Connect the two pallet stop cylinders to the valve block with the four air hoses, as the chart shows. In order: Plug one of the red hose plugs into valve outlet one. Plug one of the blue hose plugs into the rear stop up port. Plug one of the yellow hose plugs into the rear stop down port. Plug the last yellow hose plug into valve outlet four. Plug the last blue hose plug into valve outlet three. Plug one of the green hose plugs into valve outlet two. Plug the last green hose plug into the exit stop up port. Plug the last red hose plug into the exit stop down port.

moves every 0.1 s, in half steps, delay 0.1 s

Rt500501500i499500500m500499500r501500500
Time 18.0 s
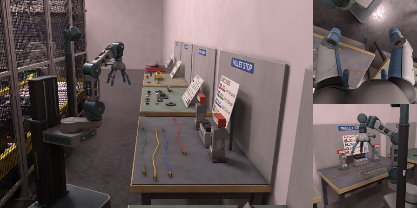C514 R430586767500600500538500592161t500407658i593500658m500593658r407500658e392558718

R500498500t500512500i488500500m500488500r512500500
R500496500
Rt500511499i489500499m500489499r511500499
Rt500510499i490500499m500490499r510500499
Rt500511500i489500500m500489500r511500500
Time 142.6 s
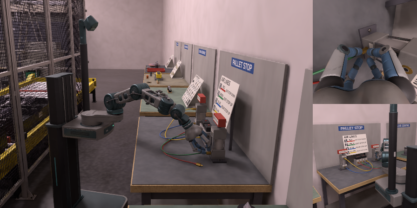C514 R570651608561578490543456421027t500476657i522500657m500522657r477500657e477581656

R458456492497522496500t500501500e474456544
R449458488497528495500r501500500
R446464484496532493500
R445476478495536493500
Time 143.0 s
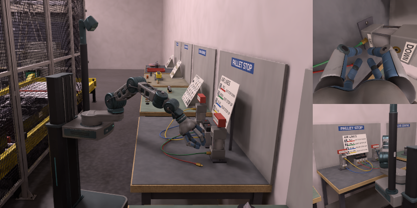C514 R561642606562576479528453416028t500476658i523500658m500523657r476500657e471572664

R444488476495536493500
R448502474495536493500
R451512469495536493500
R461524467495536493500
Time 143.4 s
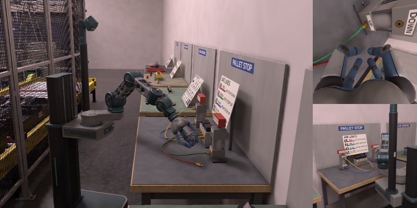C514 R550640600558571460503449414028t500476658i523500658m500523657r477500657e466566673

R471534469495534493500
R490546471496532493500
R507552476497528495500
R517546482497520496500
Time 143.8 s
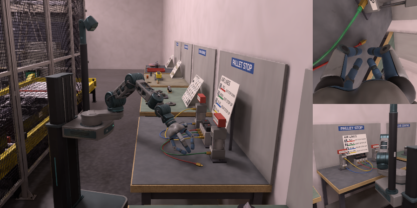C514 R545648593551567446480448417028t500476658i523500658m500523657r477500657e468568675

R516532489497512496500
R509516494498506498500
hold
hold
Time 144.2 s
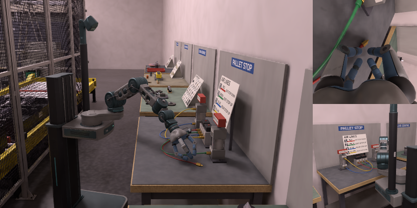C514 R547654591547565441473447420028t500476658i523500658m500523657r477500657e473574674

hold
R513506493
R526512489
R532518486
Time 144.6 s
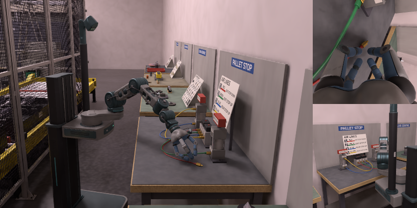C514 R549655590547565441473447420028t500476658i523500658m500523657r477500657e474575673

R529516484
R524512487
R516510491
R507504495
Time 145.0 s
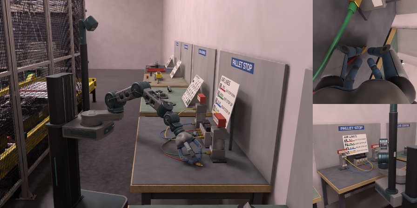C514 R555658587547565441473447420028t500476658i523500658m500523657r477500657e478581670

Rt500505500i495500500m500496500r504500500
R500502500
R500504500t500505500i495500500m500496500r504500500
R500504500t500505500i495500500m500496500r505500500
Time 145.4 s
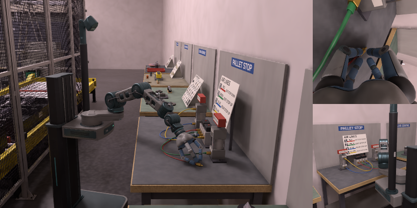C514 R555658587547565441473447420021t500481658i520500658m500520657r480500657e478582669

R500504500t500505500i495500500m500496500
R500504500t500506500i495500500m500496500r505500500
R500504500t500500499i495500500m500495500r505500500
Ri495500500m500495500r505500500
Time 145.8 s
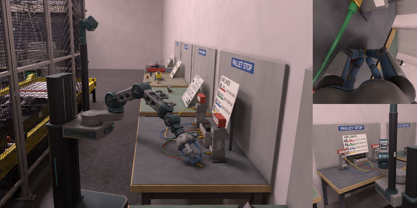C514 R555659587547565441473447420012t500486658i514500658m500516657r484500658e479582669

Ri494500500r506500500
R500502500t500499500i494500499m500495500r506500499
Rm500495500r506500500
R500504500i495500499m500494499r506500499
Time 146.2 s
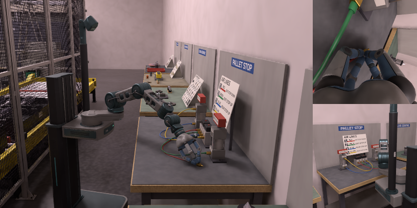C514 R555659587547565441473447420010t500484657i510500658m500513658r488500658e479583669

Ri497500499m500495499r504500499
Rt500505498i490500494m500490494r509500494
Ri489500494m500489494r510500494
R500504500t500505498
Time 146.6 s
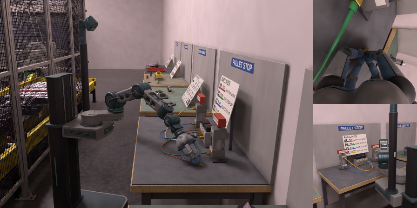C514 R555659587547565440473447420008t500484657i509500658m500512659r490500658e479583669

Rt500505498i490500495m500489494r510500495
Rt500506497i488500494m500488493r511500494
Rt500507497i487500493m500486493r512500493
Ri486500492m500485492r513500492
Rt500508496i485500491m500484491r515500492
Rt500509496i484500491m500483491r516500491
R500494500t500510495i483500490m500482490r517500490
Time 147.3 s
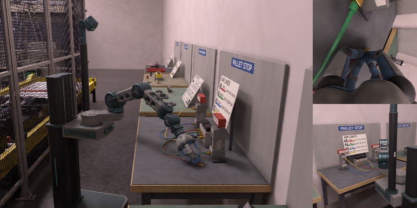C514 R555659587547565440473447420008t500485657i508500658m500511658r490500658e479583669

R500480500i482500489m500481489r518500489
R500458502500494502500t500511494i481500488m500480488r519500488
R497438507501486504500t500512494i480500487m500479487r520500488
R496426511503478504500t500513493i479500486m500477486r521500486
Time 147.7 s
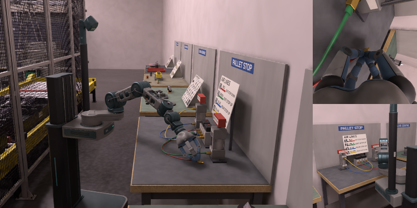C514 R555654587548566442476446419008t500485657i507500658m500511658r491500658e478580670

R495422515503470505500i478500486r522500486e465458497
R496422519504466507500t500514492i477500485m500475484r523500485e462456495
R495424525505464507500t500515492i476500484m500474484r524500484e465458489
R492428532505464507500t500516491i475500483m500473483r525500483e467462490
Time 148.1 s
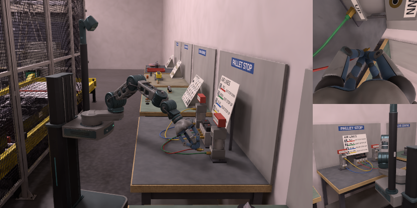C514 R554638591556569455496448415007t500485657i507500657m500511658r491500658e471570670

R489434539505464507500i474500482m500472482r526500482
R493442546505464507500t500517490i473500481m500471481r528500481
R497452547505464507500t500518490i472500480m500470480r528500480
R513468542505468507500t500519489i471500479m500469479r529500479
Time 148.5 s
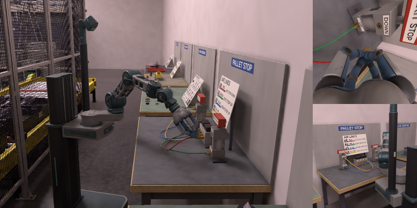C514 R553625601562573472520451415007t500485657i507500657m500511658r491500657e464563669

R531488533505472505500i470500478m500469478r530500478
R541504520503478504500t500520488i469500477m500468476r531500477
R536514507503484504500t500521487i469500476m500467475r532500476
R525510503i468500475m500466475r533500475
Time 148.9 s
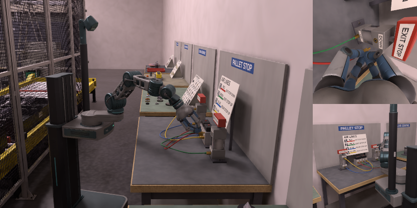C514 R559623607563576485537454419007t500485657i506500657m500511658r491500657e465564664

Rt500522486i467500474m500465473r534500474
Rt500523486i466500473m500464473r535500473
Rt500523485i465500472m500463471r536500472
Rt500523486i466500473m500464473r535500473
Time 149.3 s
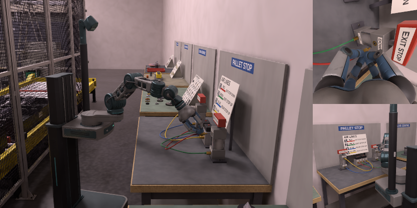C514 R561624607563577487539455420007t500485657i506500657m500510658r491500657e468566661

R502500502t500518490i473500480m500471480r528500480
R513500506500502502500t500515492i477500485m500475484r524500485
R526502507500504502500
R530504506500504502500r524500484
R525502505
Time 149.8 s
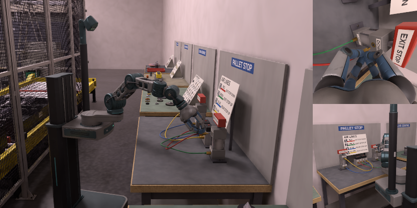C514 R564624608562577487538455419007t500485657i507500657m500511658r491500658e469567661

R521498502
R516500501
R516500499
R515498501
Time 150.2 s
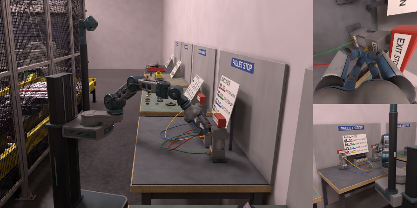C514 R569625608561578486538456419007t500485657i507500657m500511658r491500658e472570660

R513498502t500518490i472500480m500470480r529500480
Rt500521487i468500475m500466475r533500475
Rt500524484i464500470m500462470r537500470
Rt500527482i461500465m500459465r540500465
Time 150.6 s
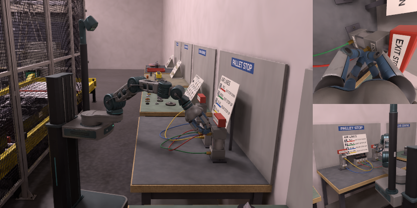C514 R570625608561578486538456419007t500485657i506500657m500511658r491500658e473571659

Rt500530479i458500460m500456460r543500460
Rt500531478i457500458m500454457r545500458
R511500502
R518500500
R523500502
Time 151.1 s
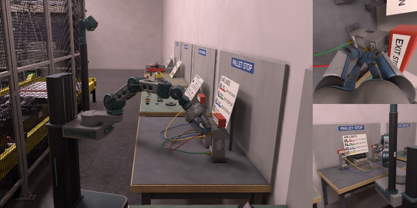C514 R570625608561578486538456419007t500485657i506500657m500510658r491500658e474571659

R527500503t500530479i459500461m500456460r543500460
R531500502t500527482i462500467m500459466r539500466
R531500502t500524486i466500473m500463472r535500472
R525500501t500522487i469500475m500466474r533500475
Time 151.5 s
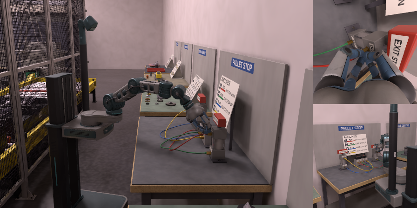C514 R572625608560579487539457419007t500485657i506500657m500510658r491500658e475573657

Rt500518490i473500481m500470480r528500480
R521500502t500515492i478500485m500475484r523500485
R513502502t500511495i484500490m500481489r518500489
R504502501t500507497i489500494m500487493r512500493
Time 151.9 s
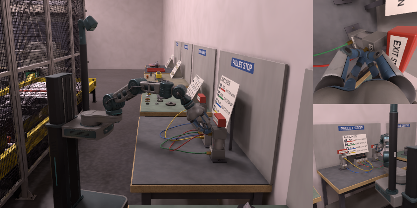C514 R572624608560579487539457418008t500484657i506500657m500511658r491500658e475574657

R496502501t500505499i493500496m500490495r508500496
R494502501i492500496
Rt500505498i491500495m500489494r509500495
Rt500506497i490500494m500487493r511500494
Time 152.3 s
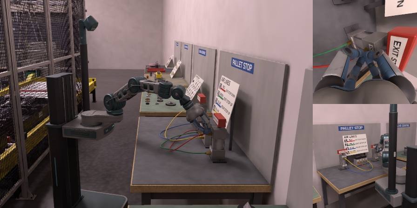C514 R571624608562577486538455419008t500485657i507500658m500512659r491500658e474571659

Ri488500493m500486492r512500493
R498500498t500507496i487500493m500485492r513500493
Ri488500493
R502500498t500502498i496500496m500493495r505500496
Rt500496500i509500499m500505498r493500499
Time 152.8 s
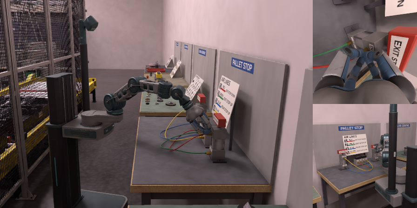C514 R571625608562577486538455419008t500485657i507500658m500512658r491500658e474571659

R502498498t500492501i516500500m500511499r486500500
R496492499t500492501
R486480501t500494501
R471468500t500498500
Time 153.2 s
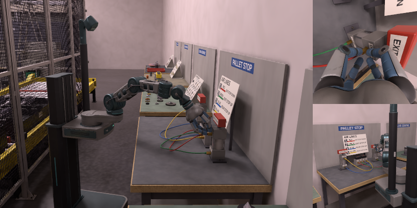C514 R571624608562577486538455419025t500477658i521500657m500521657r479500658e474571659

R449460498
R428456498t500493500i508500500m500508500r492500500
R412450497t500481500i520500500m500520500r480500500e446454525
R406448498t500478500i523500500m500523500r477500500
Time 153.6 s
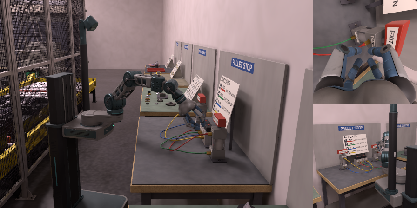C514 R559615608562577486537455419035t500472658i526500658m500526658r474500658e467563662

R410450498500500502500
R420458498
R440470498
R463480497i501500500
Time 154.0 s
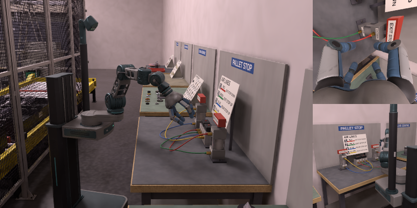C514 R541605607562577485537455419074t500453658i547500658m500546658r454500658e455554668

hold
R496500499
hold
hold
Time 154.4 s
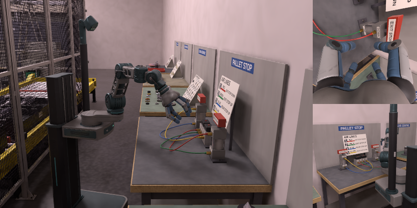C514 R538604607562578486538455419075t500453658i547500658m500547658r453500658e453553668

hold
hold
hold
hold
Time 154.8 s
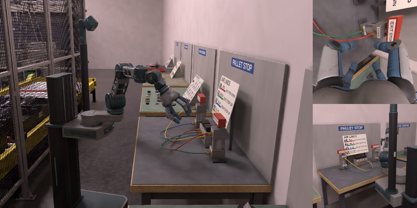C514 R538604607561578486538455419075t500453658i547500658m500547658r453500658e453553668

hold
hold
hold
hold
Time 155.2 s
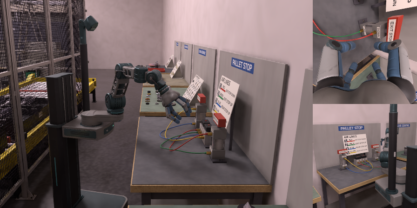C514 R538604607561578486538455419075t500453658i547500658m500547658r453500658e453553668

done
